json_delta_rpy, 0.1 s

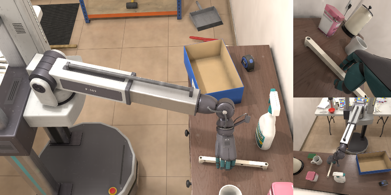R 761 -279 33, -1 0 -100, 4 -100 0, 38, tips 15 21 122, 21 74 123, 4 74 123, -12 75 120, -28 77 107. Camera 582 -917 1278, -10 61 -79, 99 5 -9

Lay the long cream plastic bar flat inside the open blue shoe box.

{"arm": {"grip": 0.34, "thumb": {"thumb_x": -0.1, "thumb_y": 3.0, "thumb_z": 0.0}, "index": {"index_x": 0.0, "index_y": -2.1, "index_z": 0.0}, "middle": {"middle_x": 0.0, "middle_y": -2.1, "middle_z": 0.0}, "ring": {"ring_x": 0.0, "ring_y": -2.9, "ring_z": 0.0}, "little": {"little_x": -0.1, "little_y": -2.5, "little_z": 0.0}}}
